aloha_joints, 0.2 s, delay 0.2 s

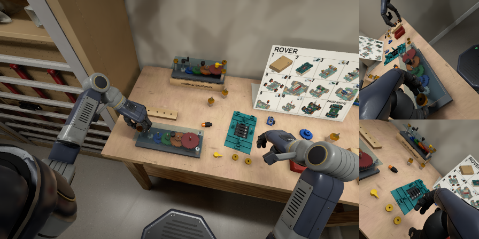R joints -24 3 38 125 16 -94 -24, 399 -219 144, 0 0 -100, 97 26 0, 36, tips 15 21 124, 24 72 126, 6 72 125, -10 40 66, -21 39 59. L joints 60 40 -59 80 71 -99 -84, 436 259 83, 0 0 -100, 0 100 0, 29, tips 14 -25 124, 24 -69 125, 6 -69 125, -10 -40 66, -22 -39 60. Torso joints 655. Base. Head 12 55. Camera 103 16 685, 56 12 -82, 21 -98 0
[1.044, 0.692, -1.022, 1.394, 1.240, -1.734, -1.469, 0.30, 0.014, -0.025, 0.124, 0.024, -0.069, 0.125, 0.006, -0.069, 0.125, -0.010, -0.040, 0.066, -0.022, -0.039, 0.060, -0.414, 0.046, 0.671, 2.184, 0.276, -1.643, -0.425, 0.38, 0.015, 0.021, 0.124, 0.024, 0.072, 0.126, 0.006, 0.072, 0.125, -0.010, 0.040, 0.066, -0.021, 0.039, 0.059, 0.655, 0.000, 0.000, 0.000, 0.209, 0.961]

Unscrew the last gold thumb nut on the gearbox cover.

[1.044, 0.692, -1.023, 1.395, 1.240, -1.734, -1.468, 0.19, 0.016, -0.032, 0.123, 0.023, -0.063, 0.125, 0.006, -0.062, 0.125, -0.010, -0.040, 0.066, -0.021, -0.040, 0.060, -0.414, 0.047, 0.671, 2.184, 0.276, -1.643, -0.425, 0.37, 0.015, 0.021, 0.124, 0.024, 0.072, 0.125, 0.006, 0.072, 0.125, -0.010, 0.040, 0.066, -0.021, 0.039, 0.059, 0.655, 0.000, 0.000, 0.000, 0.208, 0.959]
